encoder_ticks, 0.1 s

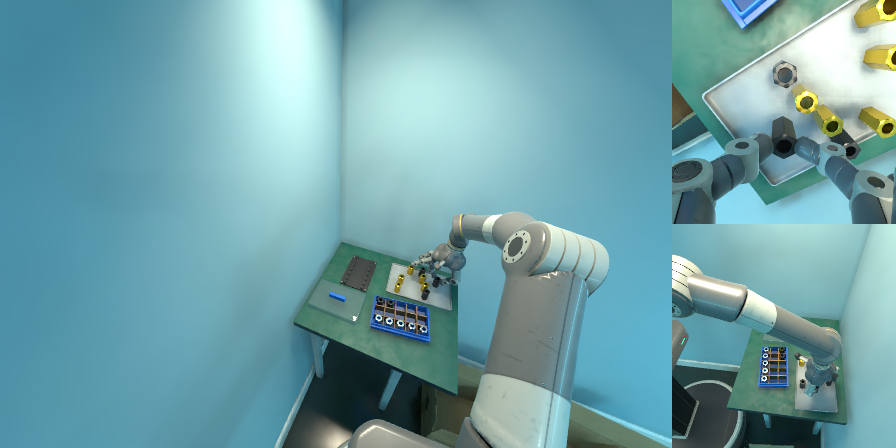R joints 13 48 15 79 -28 61 -67, 720 -29 894, 3 4 -100, 58 81 5, 18, tips 0 -22 175, 30 107 171, 0 20 178, -30 110 168. Torso joints 755. Base. Camera 23 184 1637, 75 25 -62, 32 -95 0
2197,2599,2219,2947,1733,2745,1280,18,0,-22,175,30,107,171,0,20,178,-30,110,168,755,0,0,2048

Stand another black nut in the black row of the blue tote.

2183,2525,2224,3029,1748,2732,1327,4,0,-9,171,30,108,169,0,0,169,-30,102,173,755,0,0,2048
